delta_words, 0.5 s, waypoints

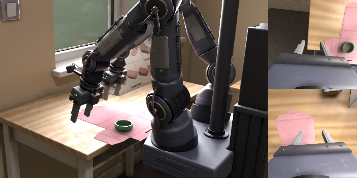R -88 540 1487, -18 97 13, 59 0 80, 67. L -171 485 1119, -27 94 20, 60 0 80, 55. Base. Camera 609, 1 32 95, 100 -3 0

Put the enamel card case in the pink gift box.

R left 50 up 10 away 90 tipaway 5 tipleft 6 open 11 L right 0 tipaway 0 B500500500
